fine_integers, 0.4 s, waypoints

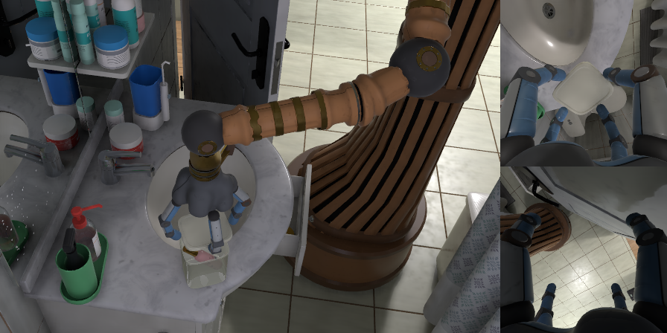R 410 -257 1204, 9 14 -99, 23 -97 -12, 195, tips 0 -110 179, 109 0 179, 0 109 179, -109 0 179. L 460 774 984, 0 -1 -100, -89 -46 1, 106, tips 0 62 179, 58 0 179, 0 -64 179, -53 0 179. Camera 327 1469 1942, 5 -68 -73, -99 -13 6
40955,-25678,120434,-29891,-3352,-1583,19540,0,-10956,17894,10935,-12,17900,0,10935,17900,-10935,-12,17900,46036,77416,98434,26768,-16215,72,10630,0,6209,17869,5799,-5,17899,-29,-6382,17862,-5338,1,17885

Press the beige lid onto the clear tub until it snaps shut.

40941,-25687,120433,-29881,-3351,-1590,19540,0,-10955,17894,10935,-12,17901,0,10935,17901,-10935,-12,17901,46003,79706,98352,26500,-16835,46,9179,0,5829,17841,5047,-6,17780,5,-5802,17855,-4803,-2,17767
